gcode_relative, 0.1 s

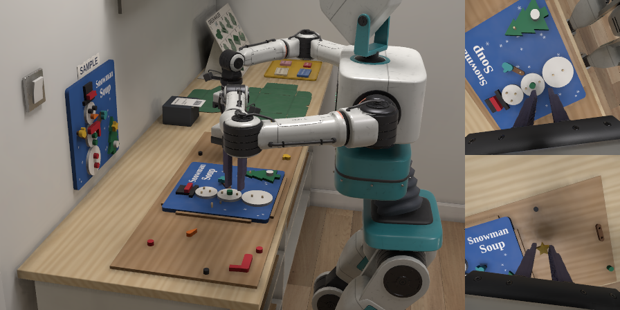R 477 -261 882, 1 -1 -100, -46 -89 0, 30. L 409 50 875, 0 -1 -100, -93 36 0, 29. Base. Camera 132 1714 1701, 15 -90 -40, -98 -17 1

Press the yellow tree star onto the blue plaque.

T1 G91 G1 X-15.2 Y23.2 Z0.6 A-0.2 B-0.2 C0.9 S28.2
T2 G91 G1 X11.1 Y24.7 Z-0.4 A0.0 B-0.3 C-3.7 S29.1
